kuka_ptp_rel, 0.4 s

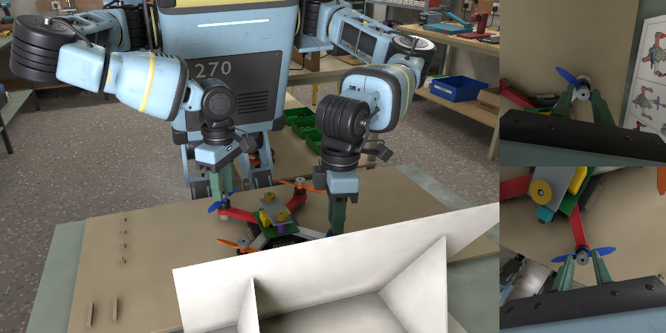R joints 116 27 -115 120 -98 68 47, 370 -96 80, 0 0 -100, 72 -70 0, 31. L joints 97 19 -87 77 78 -86 -47, 550 86 78, 0 0 -100, 96 -27 0, 31. Torso joints 454. Base. Camera 1126 -220 525, -87 21 -45, 26 96 -4

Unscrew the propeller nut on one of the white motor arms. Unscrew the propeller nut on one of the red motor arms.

R: PTP_REL {A1 -2.83, A2 0.78, A3 2.09, A4 -0.39, A5 -1.31, A6 1.75, A7 47.53}
L: PTP_REL {A1 1.27, A2 -0.07, A3 -2.76, A4 -0.44, A5 2.02, A6 1.98, A7 -47.89}
SET_torso({t1 2.2})
